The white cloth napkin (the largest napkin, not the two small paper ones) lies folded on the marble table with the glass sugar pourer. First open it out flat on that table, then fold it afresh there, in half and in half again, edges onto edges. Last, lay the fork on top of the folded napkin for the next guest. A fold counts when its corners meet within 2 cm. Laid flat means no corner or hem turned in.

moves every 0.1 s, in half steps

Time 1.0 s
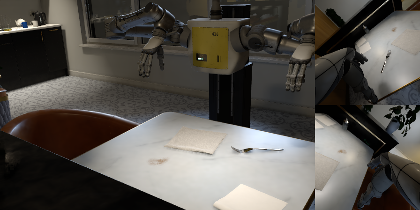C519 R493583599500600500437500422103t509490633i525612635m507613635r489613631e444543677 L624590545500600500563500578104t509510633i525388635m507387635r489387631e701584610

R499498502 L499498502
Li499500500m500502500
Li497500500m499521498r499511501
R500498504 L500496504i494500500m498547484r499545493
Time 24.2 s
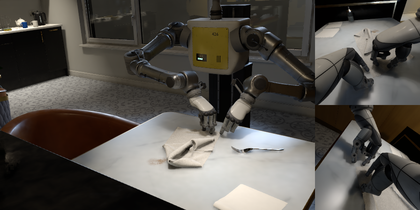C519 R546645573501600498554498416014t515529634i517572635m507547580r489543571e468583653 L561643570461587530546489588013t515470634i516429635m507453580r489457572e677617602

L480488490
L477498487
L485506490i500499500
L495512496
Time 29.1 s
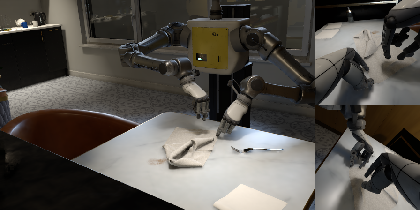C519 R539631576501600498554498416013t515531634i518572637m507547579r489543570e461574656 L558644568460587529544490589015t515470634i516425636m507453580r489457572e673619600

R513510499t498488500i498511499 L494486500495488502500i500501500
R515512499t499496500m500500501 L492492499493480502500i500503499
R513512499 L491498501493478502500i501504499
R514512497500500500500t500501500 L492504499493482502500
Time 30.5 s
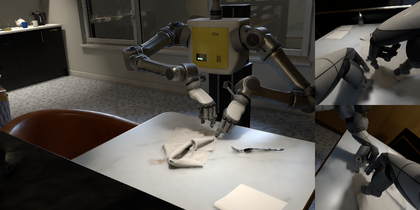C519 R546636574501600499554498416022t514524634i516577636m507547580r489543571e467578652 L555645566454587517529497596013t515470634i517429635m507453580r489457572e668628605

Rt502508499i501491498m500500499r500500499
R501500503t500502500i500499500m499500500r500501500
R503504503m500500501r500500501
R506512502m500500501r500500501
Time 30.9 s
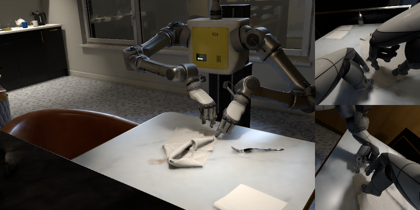C519 R546637574501600499554498416018t515527634i516575636m507547580r489543572e467578652 L555645566454587517529497596013t515470634i517429635m507453580r489457572e668628605

R506518500t500499500
R506522500e512522496 Li499499500
R506522500e511524498
R504520501 Li498499500
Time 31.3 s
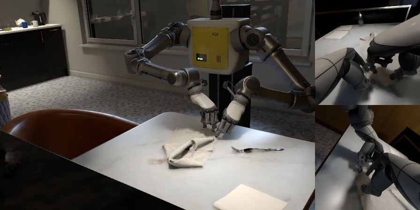C519 R547642574501600499554498416019t515526634i516576636m507547580r489543572e468581652 L555645566454587517529497596013t515470634i516428635m507453580r489457572e668628605

R501516503500500500500
R499512502
R499510502
hold
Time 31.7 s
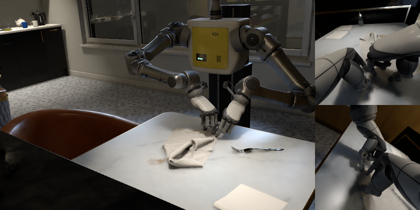C519 R547645574501600499554499416019t515527634i516576636m507547580r489543572e469583652 L555645566454587517529497596013t515470634i516428635m507453580r489457572e668628605

Li499499501
R500500506
R498500512i500499499
R496500516 L501506503
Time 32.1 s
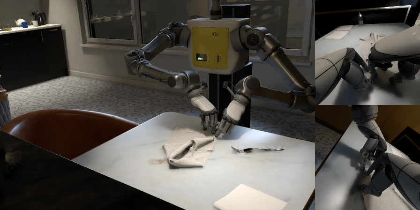C519 R547645575501600499554498416018t515527634i516575636m507547581r489543572e468583653 L555645566454587517529497596013t515470634i516429636m507453580r489457572e668628605

R495500518
R498500516
R498498516
R498498516t500499501
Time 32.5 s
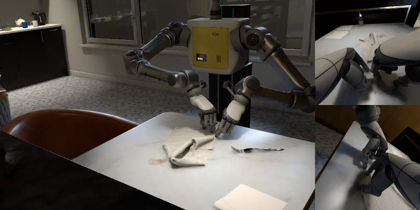C519 R546645578501600499554498416017t515527634i516575635m507547581r489543572e467583654 L555645566454587517529497596013t515470634i516429636m507453580r489457572e668628605

R495500518 Li499498500
R497500514
hold
hold
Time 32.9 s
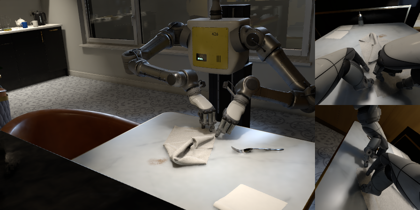C519 R546645580501600499554499416017t515528634i516575635m507547581r489543572e465583655 L555645566454587517529497596013t515470634i516429635m507453580r489457572e668628605

R502494501 L501500503
R501488503 L500496504
R506482513503500503500 L500488506503504497500
R512480524507500505500 L499482513505508498500
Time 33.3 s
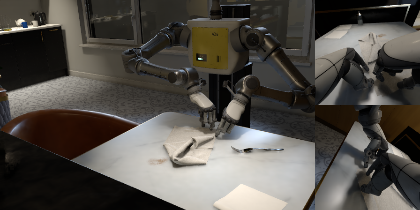C519 R547642581500600501554501416018t515527635i516575635m507547581r489543572e465581655 L555643567455587519531495595014t515470634i516427636m507453580r489457572e668627604

R517486534510500506500 L500484517510512497500
R517494539512500507500 L500494522512514496500i500501500
R514506531510500506500 L500506517508510497500
R510512519507500505500 L499512508
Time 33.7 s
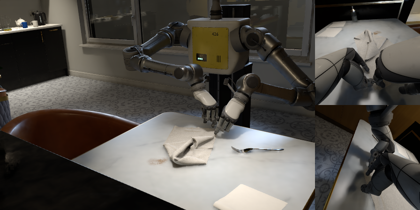C519 R550643588495600508553509416018t515527635i516575635m507547581r489543572e467578653 L556643570459587527538489592013t515470634i516428636m507453580r489457572e669623601

R505512510 L499512502
R502508505 L499506502
R501506503 L500504504
R499502502 Li500499500
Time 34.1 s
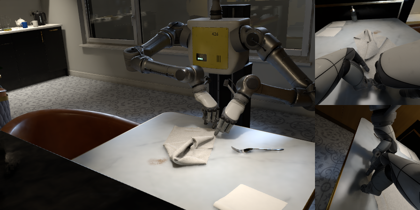C519 R550644588495599508553510416018t515527635i516574635m507547581r489543572e468579652 L555644570459587527538489592013t515470634i516429636m507453580r489457572e669624601

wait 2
R499500502 L499504504
hold
R499502508
R498500512i499500501
R498500516 Li499499500
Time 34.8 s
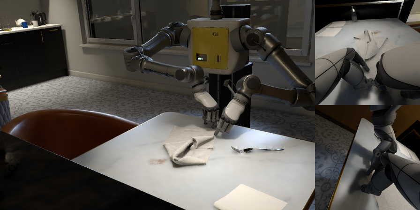C519 R550644589495600508553510416018t515527635i516575635m507547581r489543572e467579653 L556644570459587527537489592013t515470634i517429635m507453580r489457572e669624601

R498502516
R498502516
R498502516i501498500
R498504516i501498499
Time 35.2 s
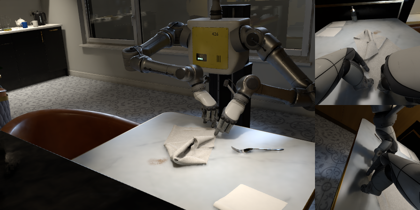C519 R550644592495600508553509416019t515526635i516576636m507547580r489543572e465579654 L555644570458587527538489592013t515470634i516429635m507453580r489457572e669624601

R498502516i501497499
R498502512
hold
hold
Li499499501
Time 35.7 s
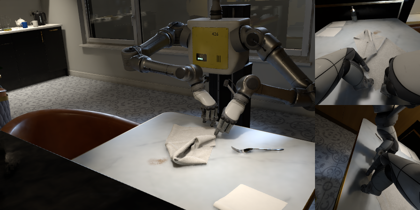C519 R550644593495600508553510416018t515526635i516574635m507547580r489543572e465579654 L555644570458587527538489592013t515470634i516429635m507453580r489457572e669624601

R500502506
R498502512 Li499498501
R497502518
R497502520
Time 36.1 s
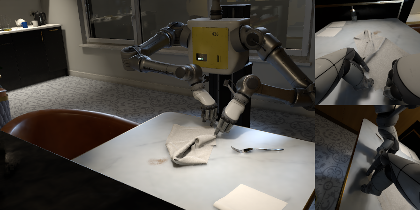C519 R549644596495600508553510416018t515526635i516574635m507547580r489543572e464579655 L555644570458587527538490592013t515470634i516429636m507453580r489457572e669624601

R498502521i500500501
R498502521
R498502521
R498502523i500499499 Li499498500
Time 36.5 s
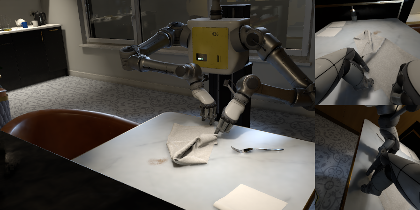C519 R549644599495600508553509416019t515526635i516576636m507547580r489543572e462578656 L555644570458587527538490592013t515470634i516429636m507453580r489457572e669624601

R497500518i500498499
R498494512
R499486502
R501476487498496499500 Li500497500
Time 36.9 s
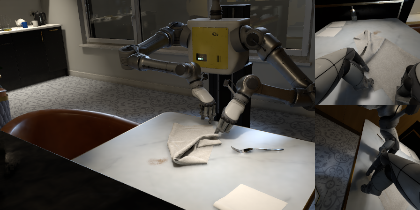C519 R549643600495600508553510416018t515526635i516574635m507547580r489543572e461578657 L555644570458587527538490592013t515470634i516429635m507453580r489457572e669624601

R499476474495492496500
R497482463491488495500
R497488458490488494500
R498492467491490495500 Li499498501
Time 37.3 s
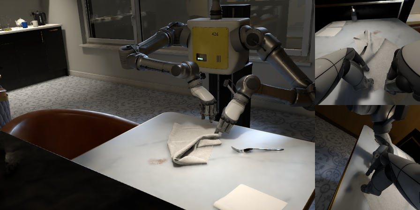C519 R548639592498600503560503420018t515526635i516574635m507547580r489543572e461577657 L555644570459587527537489592013t515470634i517428635m507453580r489457572e669624601

R499494480495494496500
R498496493497496497500
hold
R499500502
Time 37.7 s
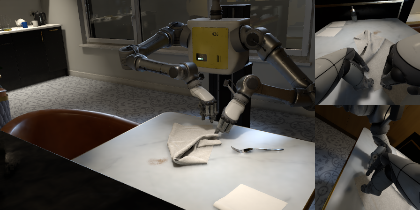C519 R548639590499600501562501422018t515526635i516574635m507547580r489543572e461578657 L555644570459587527537489592013t515470634i516429635m507453580r489457572e669624601

Li499497501
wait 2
R499502502
R499506502
R499512502e504516501
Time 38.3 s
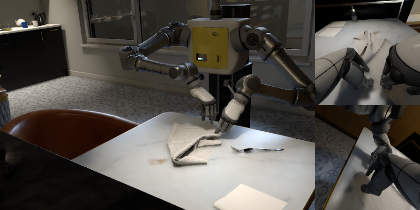C519 R548640590499600501562501422018t515526635i516574635m507547580r489543572e461578657 L555644570458587527538489592013t515470634i516429636m507453580r489457572e669624601

R500516500502500501500e504518501
R500520500
R500520500
R499516502
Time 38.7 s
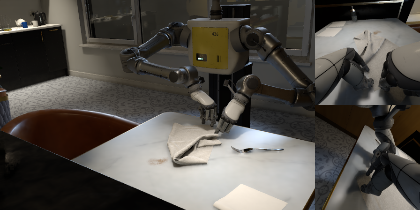C519 R548644590499600502562502422018t515526635i516574635m507547580r489543572e462581657 L555644570458587527538489592013t515470634i516429636m507453580r489457572e669624601

R499510502 Li499497500
R499506502
R499504502i500501500
Rt500500499
hold
Rt501503500
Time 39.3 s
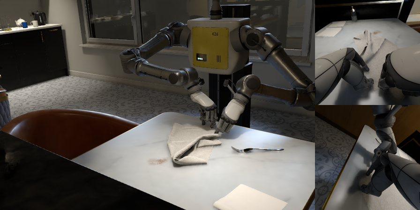C519 R548645590499600501562501422017t515527634i516574635m507547581r489543572e462582657 L555644570458587527538489592013t515470634i516428635m507453580r489457572e669624601

Rt501504500i500497500
Rt501504500
Rt501505500
Ri500496500
